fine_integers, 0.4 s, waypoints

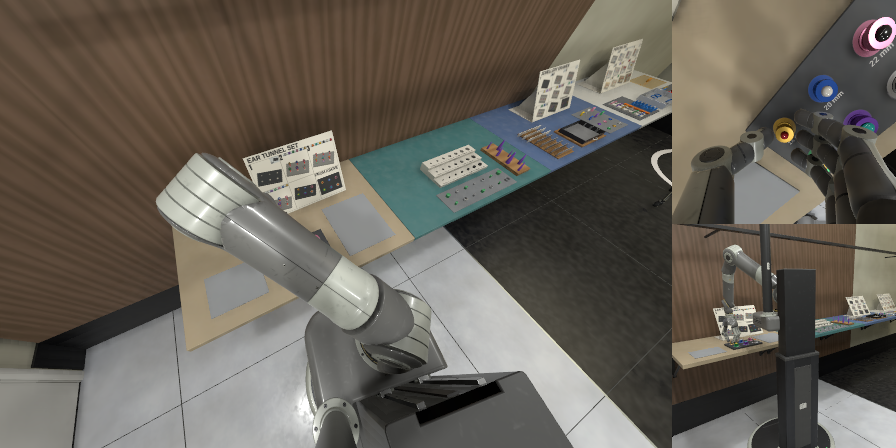R 497 239 51, 0 0 -100, -66 -75 0, 30, tips 0 -26 176, 30 22 177, 0 27 179, -30 21 177. Base. Camera 10 137 871, 55 -16 -82, -28 -96 0
49664,23913,5107,29383,-11020,57,3007,0,-2622,17571,3034,2155,17683,0,2715,17850,-3034,2149,17739,0,0,0

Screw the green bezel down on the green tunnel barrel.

49456,23901,6765,31263,3049,-46,3281,0,-2886,17570,3034,2555,17783,0,2685,17844,-3034,2662,17786,3,4,0
